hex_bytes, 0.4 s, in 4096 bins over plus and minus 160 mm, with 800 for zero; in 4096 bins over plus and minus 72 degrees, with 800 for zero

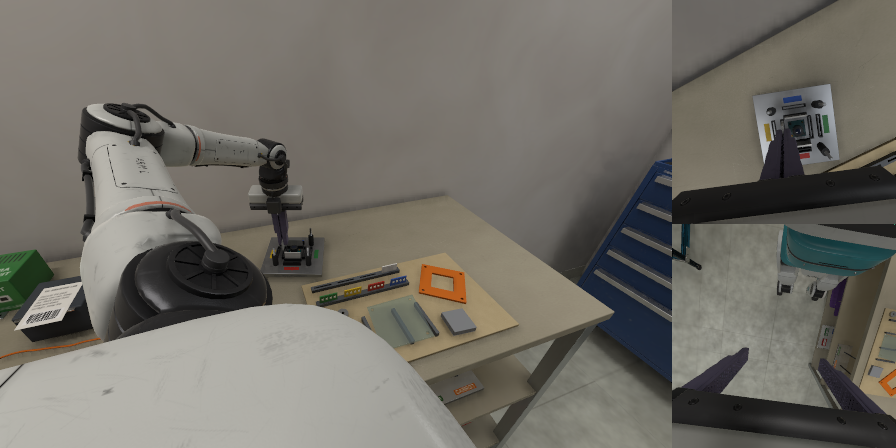R 319 187 -83, 0 100 0, -34 0 94, 128. L -150 474 652, 0 99 10, 100 0 -1, 2. Base. Head 70 33. Camera 1393, 0 54 84, 100 0 0

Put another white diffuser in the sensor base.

8008008008008008000007F88008718098027F8FFE800800800800800
